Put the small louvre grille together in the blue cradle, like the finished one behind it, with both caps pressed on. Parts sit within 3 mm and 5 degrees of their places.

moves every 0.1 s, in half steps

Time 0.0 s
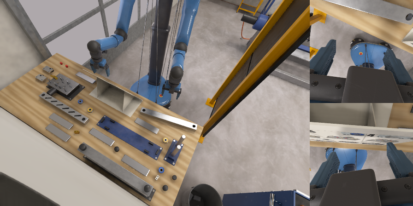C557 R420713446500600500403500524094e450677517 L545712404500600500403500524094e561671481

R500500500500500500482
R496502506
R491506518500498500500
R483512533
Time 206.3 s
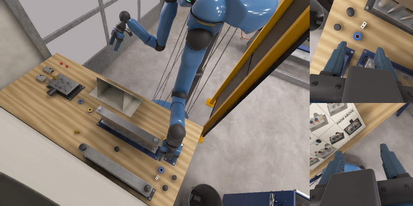C557 R436689494458587473445500584070e526686508 L534710295492594467403500523057e554685387

L505520484
L509534472
L513546462500500500506
L515556455
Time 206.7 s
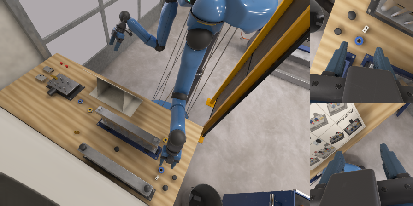C557 R436689494458587473445500584070e526686508 L535717289492594467403500523053e554684384

L516560451
L518562451
L516562449
L514564451
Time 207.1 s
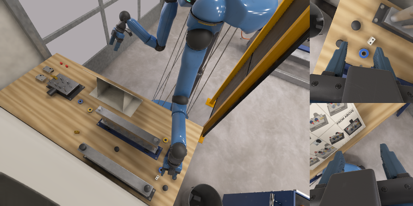C557 R436689494458587473445500584070e526686508 L539731278492594467403500523053e554682376

L511566456
L507568458
L503570462
L501568470
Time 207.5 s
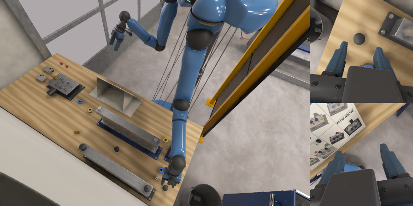C557 R436689494458587473445500584070e526686508 L540746268492594467403500523053e554678366

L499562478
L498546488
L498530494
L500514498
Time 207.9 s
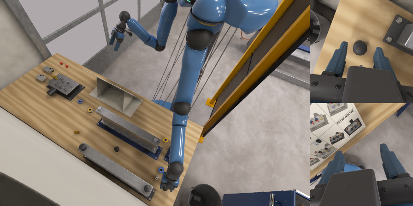C557 R436689494458587473445500584070e526686508 L540757265492594467403500523053e553674359

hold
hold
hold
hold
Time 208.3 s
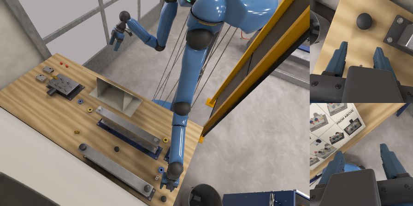C557 R436689494458587473445500584070e526686508 L540758265492594467403500523053e553674359

hold
L498496492
L497490482
L495482468
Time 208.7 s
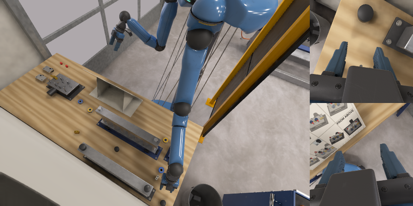C557 R436689494458587473445500584070e526686508 L540757263492594467403500523053e553673357

L493478458
L493476456
L493478458
L493482466
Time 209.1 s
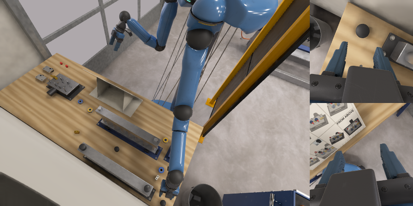C557 R436689494458587473445500584070e526686508 L538752254492594467403500523053e551666346

L495486478
L500492490
hold
hold
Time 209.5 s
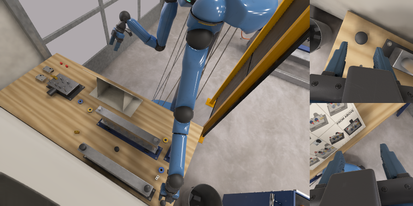C557 R436689494458587473445500584070e526686508 L537750251492594467403500523053e551663342

hold
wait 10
R500502500
R500506500e500506500 Le500512506
R500512500e500514500 L500498500e500524510
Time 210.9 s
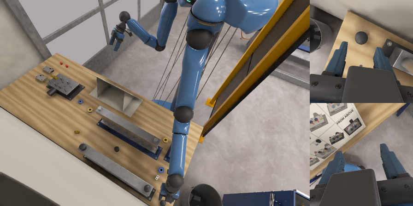C557 R436690494458587473445500584070e526686508 L537750251492594467403500523053e551664343

R500518500e498522500 Le500532514
R500524500e500526500 Le500538514
R500530500e500532500 Le500544514
R500534502e500536500 Le500548514
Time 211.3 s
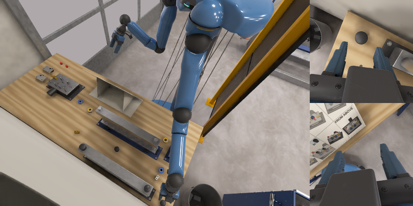C557 R436696494458587473445500584070e526692508 L537750251492594467403500523053e551672346

R500538502e500538500 Le500548512
R500538500e500540500 Le500548510
R500538500e500540500 Le500548508
R500538500e500540500 Le500544506
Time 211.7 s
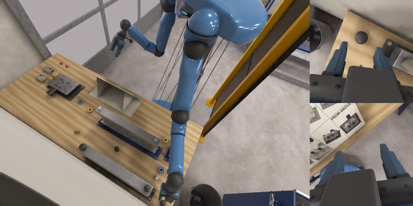C557 R436705494458587473445500584070e526701508 L537750251492594467403500523053e551683349

R500536500e500538500 Le500542504
R500534500e500534500 Le500536504
R500528500e500530500 Le500532502
R502524500e500524500 L500502500e500526500
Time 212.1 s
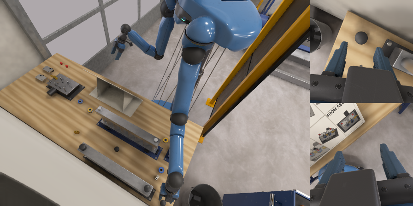C557 R436712494458587473445500584070e525709508 L537750251492594467403500523053e551691350

R502518500
R500512500e500510500 Le500510500
hold
hold
